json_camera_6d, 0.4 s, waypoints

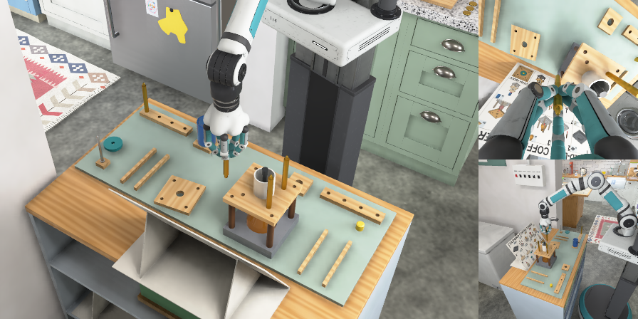R -31 -21 1504, -1 70 72, 51 62 -60, 9, tips 0 -13 147, 12 -4 146, 7 10 147, -7 10 147, -12 -4 147. Base. Camera 1333, 2 -70 -71
{"arm": {"position": [-0.031, -0.021, 1.504], "rotation": [0.860, -0.357, 0.365, 0.510, 0.620, -0.596], "gripper": 0.009, "thumb": [0.000, -0.013, 0.147], "index": [0.012, -0.004, 0.146], "middle": [0.007, 0.010, 0.147], "ring": [-0.007, 0.010, 0.147], "little": [-0.012, -0.004, 0.147]}, "base": [0.000, 0.000, 0.000]}

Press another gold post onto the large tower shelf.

{"arm": {"position": [0.009, 0.007, 1.483], "rotation": [0.860, -0.357, 0.365, 0.510, 0.617, -0.599], "gripper": 0.000, "thumb": [0.000, -0.004, 0.142], "index": [0.001, 0.000, 0.140], "middle": [-0.001, -0.001, 0.139], "ring": [0.000, -0.001, 0.139], "little": [0.000, 0.001, 0.140]}, "base": [0.000, 0.000, 0.000]}
